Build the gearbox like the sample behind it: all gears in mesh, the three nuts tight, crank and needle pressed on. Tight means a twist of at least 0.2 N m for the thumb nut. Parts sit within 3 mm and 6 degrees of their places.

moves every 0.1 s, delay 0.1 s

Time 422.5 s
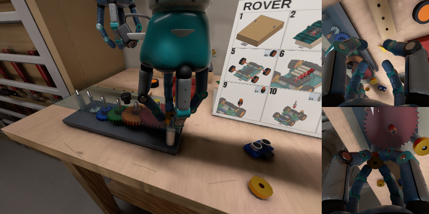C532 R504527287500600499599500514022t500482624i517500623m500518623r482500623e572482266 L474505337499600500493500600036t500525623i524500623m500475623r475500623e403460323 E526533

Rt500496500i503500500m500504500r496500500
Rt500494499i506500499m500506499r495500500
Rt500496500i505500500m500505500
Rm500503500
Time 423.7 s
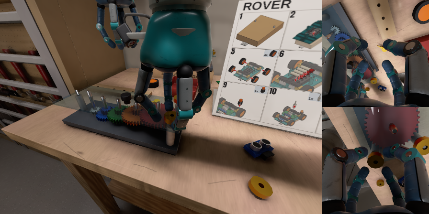C532 R504527287501600499599500515034t500476623i524500623m500524623r476500623e572482266 L474505337499600500493500600036t500525623i524500623m500475623r475500623e403460324 E526533

R500498500500462501500
R499498500500452501500
R499498499500448500500
R500498499500447500500
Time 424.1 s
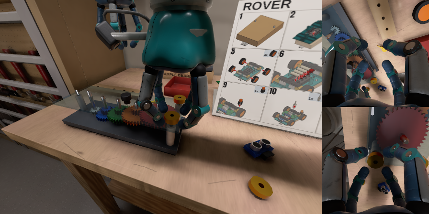C532 R504527287500600499577501563034t500476623i524500623m500524623r476500623e572480267 L474505337499600500493500600036t500525623i524500623m500475623r475500623e403460324 E526533

R500498499500447501500
R500498499500448501500
R500498499500447500500
R500498499500447500500
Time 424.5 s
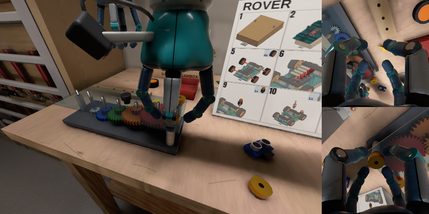C532 R504527287500600499509501600034t500476623i524500623m500524623r476500623e573479267 L474505337499600500493500600036t500525623i524500623m500475623r475500623e403460324 E526533

R500499500500447500500e501493501
R500499500500447500500e500493501
R499498499499447501500e500495500
R499497499499447501500
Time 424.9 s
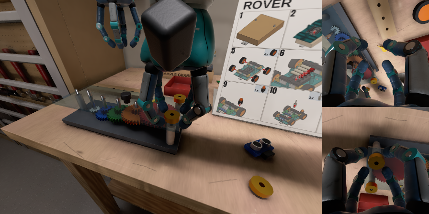C533 R506528287501600500435501576034t500476623i524500623m500524623r476500623e575477267 L476506337499600500492500600036t500525623i524500623m500475623r475500623e405461323 E526533

R499499499500447500500
R499499500501447500500
R499498500500447501500
R500498499500447501500
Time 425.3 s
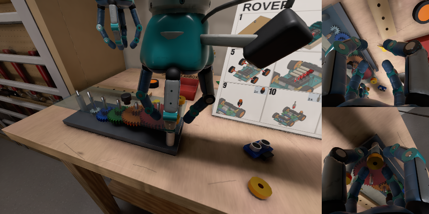C532 R503527287500600499400500507034t500476623i524500623m500524623r476500623e573475267 L474506337499600500493500600036t500525623i524500623m500475623r475500623e403460324 E526533

R500498499500447500500
R500499499500447500500
R500499499500447500500
R500498499500447501500
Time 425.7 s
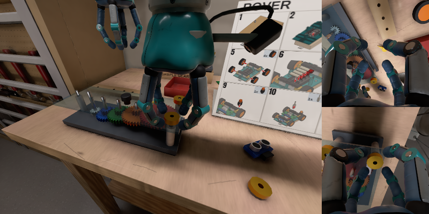C532 R503527287500600499425500433034t500476623i524500623m500524623r476500623e573474267 L474505337499600500493500600036t500525623i524500623m500475623r475500623e403460324 E526533

R499498499500447501500
R499498499500447500500
R500498499500447500500
R500498499500447501500
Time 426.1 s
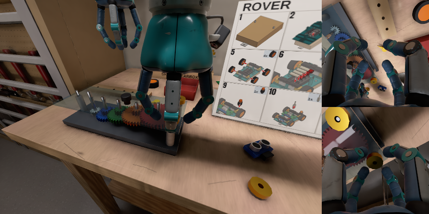C532 R503527287500600499496499400034t500476623i524500623m500524623r476500623e573473267 L474505337499600500493500600036t500525623i524500623m500475623r475500623e403460324 E526533

R500498499500447501500
R500498500500449500500
R499498500500457500500
R499498499500468500500
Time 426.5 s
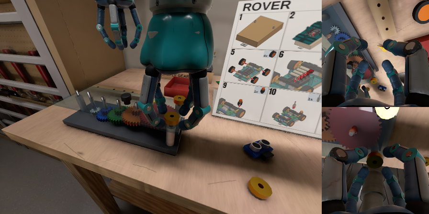C533 R506529287500600499568499427034t500476623i524500623m500524623r476500623e575474268 L476507337499600500492500600036t500525623i524500623m500475623r475500623e405461323 E526533

R500498499500482500500
hold
hold
Rt500505500i496500500m500496500r503500500
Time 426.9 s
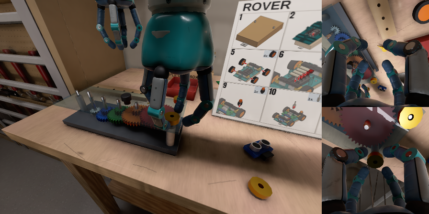C532 R504527287501600499587499450034t500476623i524500623m500524623r476500623e573472267 L474505337499600500493500600036t500525623i524500623m500475623r475500623e403460324 E526533

Rt500506500i495500500m500495500r504500500
Rt500506500i495500500m500495500
Rt500506500i495500500m500495500r504500501
Rt500501500i495500500m500495500r504500501
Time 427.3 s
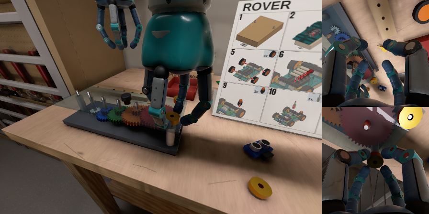C532 R504527287501600499587499450025t500481624i520500623m500520623r479500623e573472267 L474505337499600500493500600036t500525623i524500623m500475623r475500623e403460324 E526533

Ri494500500m500495500r505500500
Rt500500499i499500500m500499500r506500500
R499499500t500504499i497500499m500498499r503500499
Rt500510496i488500494m500489494r511500494
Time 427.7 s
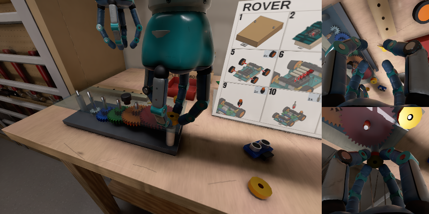C532 R504527287501600499587499450022t500481624i518500624m500517624r483500624e573472267 L474505337499600500493500600036t500525623i524500623m500475623r475500623e403460324 E526533

Rt500514493i480500489m500481489r518500489
Rm500481490r518500490
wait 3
R500498499500501500500
R500498499500510500500
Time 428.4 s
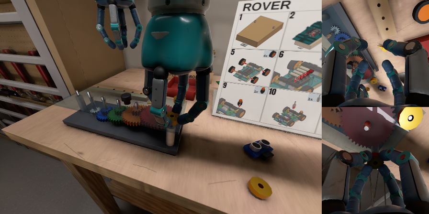C532 R504527287501600499586499450019t500484623i516500623m500516623r484500623e572473267 L474505337499600500493500600036t500525623i524500623m500475623r475500623e403460324 E526533

R500499499500522500500e501498500
R500499499500534500500
R500499499500542500500
R500499499500545499500
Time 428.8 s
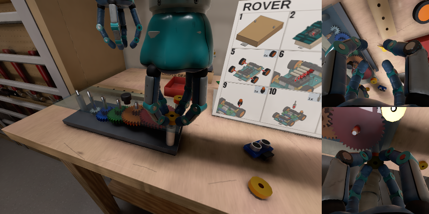C532 R504527287500600499561499421018t500484623i516500623m500516623r484500623e573472267 L474505337499600500493500600036t500525623i524500623m500475623r475500623e403460324 E526533

R500499499500546499500
R500499499500546499500t500513494i481500490m500481490r519500490
R500498499500547499500t500515492i479500488m500479488r521500488
R500498499500547499500t500516491i477501486m500477486r523501486
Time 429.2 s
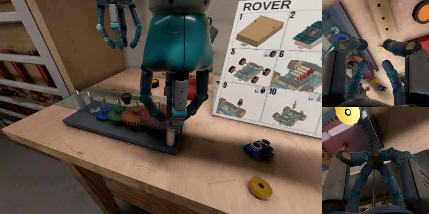C532 R503527287500600499497499400018t500484623i516500623m500516623r484500623e573473267 L474505337499600500493500600036t500525623i524500623m500475623r475500623e403460324 E526533

R500498499501546500500t500517490i476501485m500476485r524501485e501499500
R500498499501546500500t500512494i482501491m500483491r517501491e501498500
R500498499500546499500i482501491r517501491
R500498499500547499500t500514493i480501489m500480489r520501489
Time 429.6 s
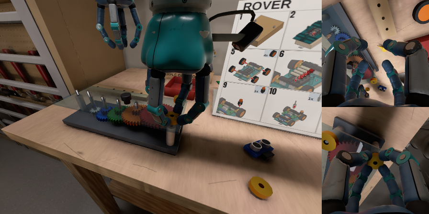C532 R503527287500600499433499426018t500484623i516500623m500516623r484500623e573473267 L474505337499600500493500600036t500525623i524500623m500475623r475500623e403460323 E526533

R500498499500547500500t500515492i478501487m500478487r522501487
R501498498500546500500t500512494i482501490m500482491r517501491
R501498498500546499500i482501490r517501491
R500498499500547499500t500513494i481501490m500481490r519501490
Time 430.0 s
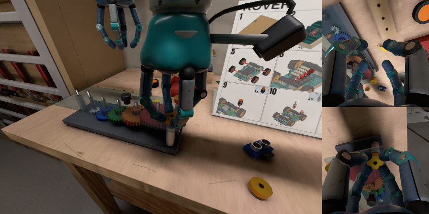C532 R503527287500600499401500486018t500484623i516500623m500516623r484500623e573475267 L474505337499600500493500600036t500525623i524500623m500475623r475500623e403460323 E526533

R500498499500547500500t500514493i479501488m500478488r521501488
R500498499500546500500t500516491i477501486m500476486r523501486
R500498499500546499500t500514492i479501488m500479488r521501488e500500500
R500498499500547499500t500516491i477501486m500477486r523501486e500499500
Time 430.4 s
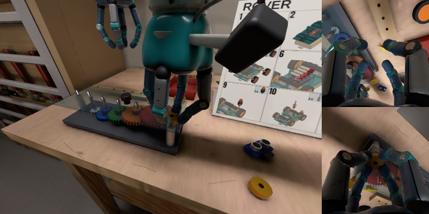C532 R503527287500600499415500553018t500484623i516500623m500516623r484500623e573476267 L474505337499600500493500600036t500525623i524500623m500475623r475500623e403460323 E526533

R501498499500546499500t500512495i482501491m500482491r517501491
R501498499500546500500t500512494i482501490r517501491
R500498498500547500500t500513493i480501489m500480489r519501489
R500498498500547499500t500515492i477501487m500477487r522501488
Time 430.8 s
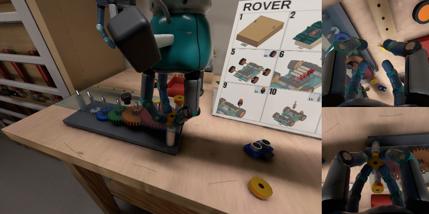C532 R504527287500600499469501595018t500484623i516500623m500516623r484500623e573477267 L474505337500600500493500600036t500525623i524500623m500475623r475500623e403460323 E526533

R500498499500546499500t500517491i475501485m501475485r524501486
R500498498500546499500i475501485r524501486
R500498498500546500500i475501485r524501486
R500498498500546500500t500515492i477501487m501478487r521501488e501502500
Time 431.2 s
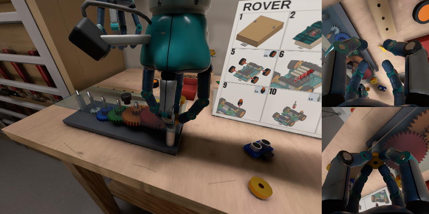C532 R504527287501600499538501593018t500484623i516500623m500516623r485500623e572479267 L474505337499600500493500600036t500525623i524500623m500475623r475500623e403460324 E526533

R500498498501547499500t500516491i475501485m501475485r523501486
R500498499500547499500i475501485m501475485r523501486
R500498499500545500500i475501485m501476485r523501486
R500498499500537500500i475501485m501476485r523502486
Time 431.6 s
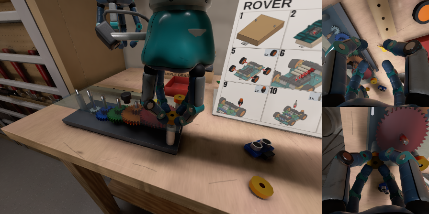C532 R504527287500600499588500547018t500484623i516500623m500516623r484500623e572480267 L474505337499600500493500600036t500525623i524500623m500475623r475500623e403460323 E526533

R500498499500528499500t500515492i477502487m501478487r521502488
R500498499500516499500t500517491i475502485m501476485r523502486
Rt500512494i482502490m501482490r517502491
Ri482502490m501482490r517502491
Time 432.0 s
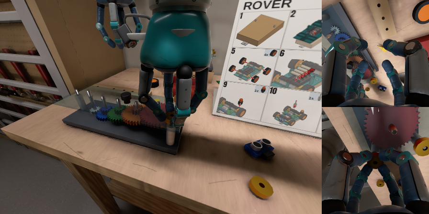C532 R504527287501600499599500514018t500484623i516500623m500516623r484500623e572482266 L474505337499600500493500600036t500525623i524500623m500475623r475500623e403460324 E526533

Ri482502490m501482490r517502491
Rt500509495i486501493m501486493r513501493
Rt500503499i495500498m500495498r505500498
Rt500499500i501500500m500501500r499500500
Rt500498500i502500500m500502500r498500500
Rt500497500i503500500m500503500r497500500
R500499499t500496500i504500500m500504500r496500500
Rt500495500i506500500m500506500r494500500
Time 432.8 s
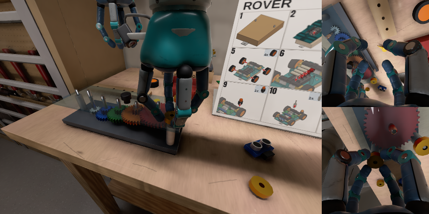C532 R504527287501600499599499514025t500480624i519500623m500519623r481500623e572482266 L474505337499600500493500600036t500525623i524500623m500475623r475500623e403460324 E526533

hold
Ri503500500
hold
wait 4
R499498499500498500500
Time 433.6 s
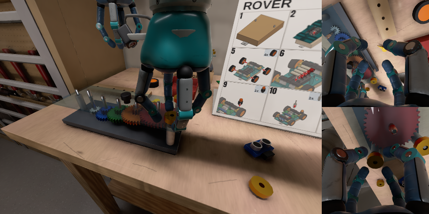C532 R504527287501600499599500514034t500476624i524500624m500524623r476500623e572482266 L474505337499600500493500600036t500525623i524500623m500475623r475500623e403460324 E526533

R499498499500488500500
R500498499500475501500
R500498499500462501500
R500498499500452500500
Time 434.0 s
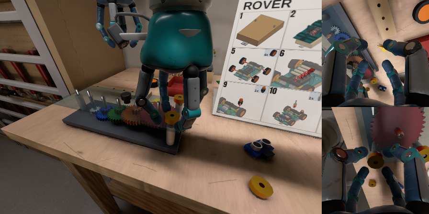C532 R504527287500600499592500540034t500476624i524500624m500524623r476500623e572481267 L474505337499600500493500600036t500525623i524500623m500475623r475500623e403460324 E526533

R499498499500448500500
R499498500500448501500
R500498500500447501500e502492501
R500498500500447501500
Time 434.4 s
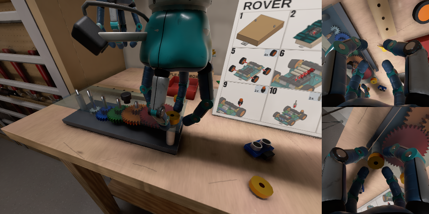C532 R504527287500600499538501592034t500476624i524500624m500524623r476500623e572479267 L474505337499600500493500600036t500525623i524500623m500475623r475500623e403460324 E526533

R500498500500447500500
R500499499500447500500
R500499499500447500500
R500498499500447501500
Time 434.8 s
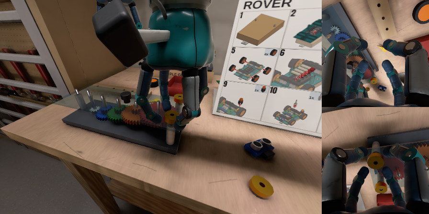C532 R504527287501600499460501592034t500476624i524500624m500524623r476500623e573477267 L474504337499600500493500600036t500525623i524500623m500475623r475500623e403459324 E526533

R500498499500447501500
R500498499500447500500
R499498499500447500500
R499498499500447500500
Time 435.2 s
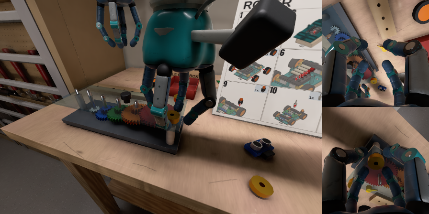C533 R506528287500600499407500536034t500476624i524500624m500524623r476500623e575477267 L476506337499600500492500600036t500525623i524500623m500475623r475500623e405461323 E526533

R499498499500447500500e500494500
R499498499500447500500e500494500
R500499499500447501500e500496500
R500499499499447501500
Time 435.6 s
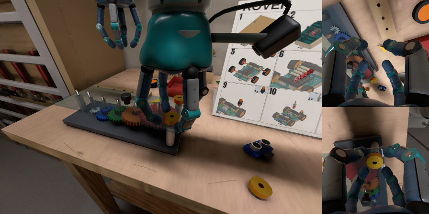C532 R503527287500600499409500458034t500476624i524500624m500524623r476500623e573474267 L474505337499600500493500600036t500525623i524500623m500475623r475500623e403460324 E526533

R500498499500447500500
R499498499500447500500
R499498499500447501500
R500498500500447501500
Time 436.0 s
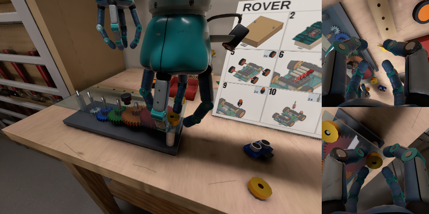C532 R503528287500600499467499406035t500476624i524500624m500524623r476500623e573473267 L474506337499600500493500600036t500525623i524500623m500475623r475500623e403460324 E526533

R500498499500447500500
R500498499500447500500
R500499499500447501500
R500499499500449501500
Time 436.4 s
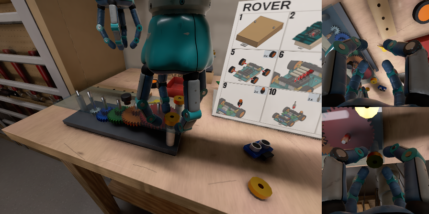C532 R504528287500600499544499410035t500476624i524500624m500524623r476500623e573473267 L474506337499600500493500600036t500525623i524500623m500475623r475500623e403460324 E526533

R500498499500457500500
R500498500500468500500
R500498500500483500500
hold
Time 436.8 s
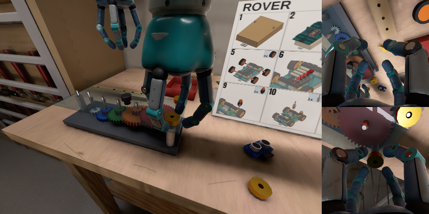C532 R504528287501600499586499449035t500476624i524500624m500524623r476500623e573472267 L474506337499600500493500600036t500525623i524500623m500475623r475500623e403460324 E526533

R500498499500499500500
hold
hold
Rt500506500i495500500m500496500r505500500
Ri494500500m500495500
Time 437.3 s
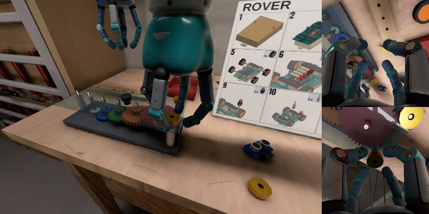C532 R504528287501600499587499450035t500476624i524500624m500524623r476500623e573472267 L474506337499600500493500600036t500525623i524500623m500475623r475500623e403460324 E526533

Rt500506500i494500500m500495500r506500500
Rt500504500i494500500m500495500r506500500
Rt500501499i494500500m500495500r506500500
Ri498500500m500494500r506500500
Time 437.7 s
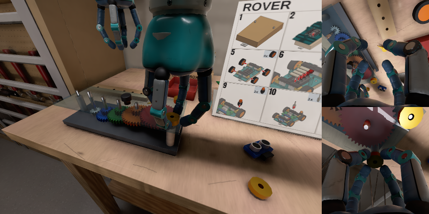C532 R504527287500600499587499450024t500481624i519500624m500519623r482500624e573472267 L474506337499600500493500600036t500525623i524500623m500475623r475500623e403460324 E526533

Ri499500499m500494500r501500499
Rt500506498i492500497m500495498r507500497
Rt500513495i482500491m500487492r516500492
Rt500518491i474500485m500478486r524500486
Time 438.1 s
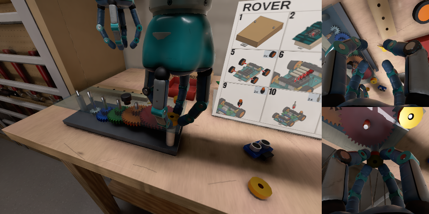C532 R504527287501600499587499450020t500481624i517500624m500515624r483500624e573472267 L474506337499600500493500600036t500525623i524500623m500475623r475500623e403460324 E526533

Rt500518490i473500484m500477485r526500484
hold
hold
hold
R500498499500502500500
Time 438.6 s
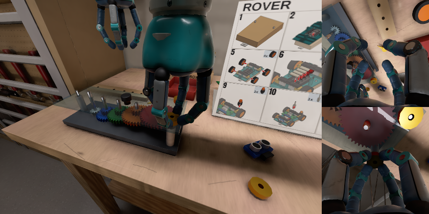C532 R504528287500600499587499450018t500483623i516500624m500515623r485500623e573472267 L474506337499600500493500600036t500525623i524500623m500475623r475500623e403460323 E526533

R500498499500511500500
R500499499500521500500
R500499499500533500500
R500498499500542499500e500498500
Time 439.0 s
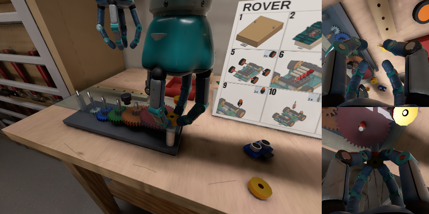C532 R504528287500600499577499437018t500483623i516500624m500515623r485500623e573473267 L474506337499600500493500600036t500525623i524500623m500475623r475500623e403460323 E526533

R500498499500546499500e499497501
R500499500501546499500
R500498500500546499500
R500498500500546499500
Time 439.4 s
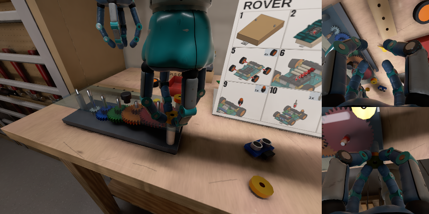C532 R504527287500600499522499403018t500483623i516500623m500515623r485500623e573472267 L474505337499600500493500600036t500525623i524500623m500475623r475500623e403460324 E526533

R500498500500546499500
R501498500501547500500
R501498500501547500500
R501499499500547499500
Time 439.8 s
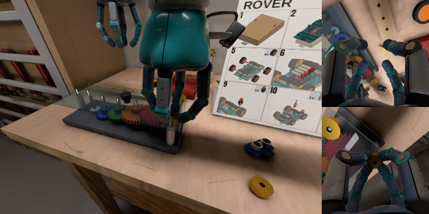C532 R503527287500600499455499411018t500483623i516500623m500515623r484500623e573473267 L474505337500600500493500600036t500525623i524500623m500475623r475500623e403459324 E526533

R501499499500546499500
R501498499500546499500
R502498499500547500500
R502498499500547500500e501500500
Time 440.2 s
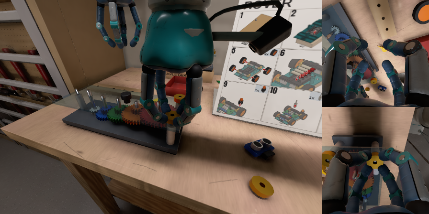C532 R503527287500600499408500461018t500483623i516500623m500515623r484500623e573474267 L474505337499600500493500600036t500525623i524500623m500475623r475500623e403459324 E526533

R502498498500546499500e500499500
R501498498499546499500e500501500
R501498498499546499500
R501498498500546499500
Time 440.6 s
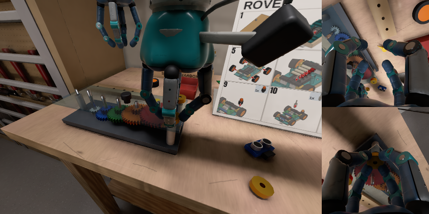C532 R503527287500600499404500529018t500483623i516500623m500515623r484500623e573475267 L474505337500600500493500600036t500525623i524500623m500475623r475500623e403460323 E526533

R500498497500547499500
R500498497500547500500
R500498497500546500500
R500498497500546499500
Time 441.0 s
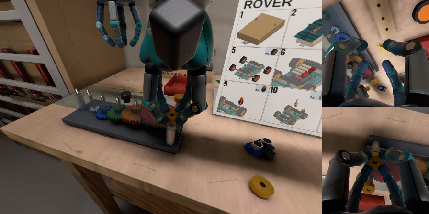C533 R504525287500600499446501584018t500483623i516500624m500515623r485500623e574474266 L475503337499600500493500600036t500525623i524500623m500475623r475500623e404458323 E526533

R499498497500546499500
R499498497500546500500
R499498497500546500500
R499498497500546500500
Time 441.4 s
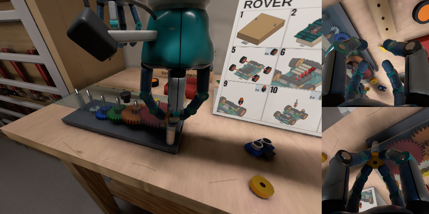C533 R505525287501600500512500599018t500483623i516500624m500515623r485500623e573476266 L475503336499600500493500600036t500525623i524500623m500475623r475500623e404458323 E526533

R499498497500546500500e500502499
R499498498500546500500
R499497498500546500500
R499497498500545500500
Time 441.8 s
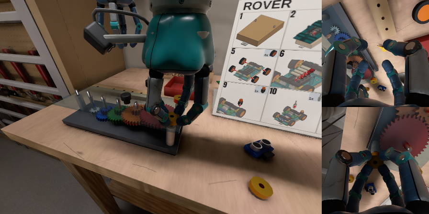C532 R504527287501600499573500568018t500483623i516500624m500515623r485500623e572480267 L474505337500600500493500600036t500525623i524500623m500475623r475500623e403459323 E526533

R499497498500538500500
R499497499500528500500
R499498499500515500500
R499497499500505500500
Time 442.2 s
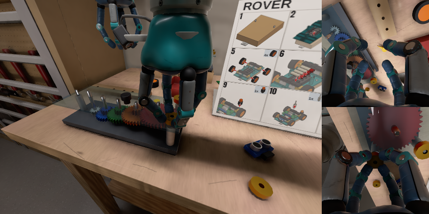C532 R504527287500600499598500519018t500483623i516500624m500515623r485500623e572482266 L474505337499600500493500600036t500525623i524500623m500475623r475500623e403460323 E526533

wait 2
Rt500508496i486500493m500487493r514500493
Rt500499500i499500500m500499500r501500500
Rt500499500i501500500m500501500r499500500
Rt500498500i502500500m500502500r498500500
